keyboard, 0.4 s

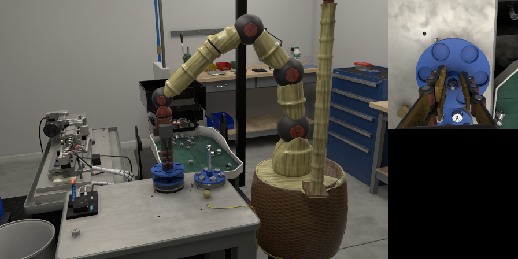R -137 586 1371, 0 100 0, -24 0 97, 24. Base. Camera 690, -1 31 95, 100 4 0

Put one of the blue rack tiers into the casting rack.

> d3 r67 w1 x23
